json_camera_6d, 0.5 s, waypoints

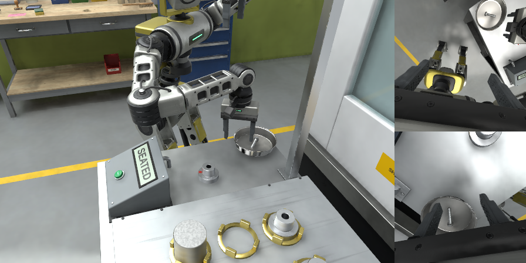R 135 14 981, 4 84 55, -97 -11 23, 70. L 120 -369 994, 0 81 58, -48 51 -71, 110. Camera 677, 0 -81 -58
{"right": {"position": [0.135, 0.014, 0.981], "rotation": [-0.257, 0.538, -0.803, -0.966, -0.111, 0.235], "gripper": 0.070}, "left": {"position": [0.120, -0.369, 0.994], "rotation": [0.879, 0.281, -0.386, -0.477, 0.511, -0.715], "gripper": 0.110}}

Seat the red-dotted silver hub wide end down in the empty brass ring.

{"right": {"position": [0.038, 0.073, 0.929], "rotation": [-0.067, 0.164, -0.984, -0.997, -0.045, 0.061], "gripper": 0.070}, "left": {"position": [0.120, -0.369, 0.994], "rotation": [0.879, 0.280, -0.387, -0.477, 0.512, -0.714], "gripper": 0.110}}
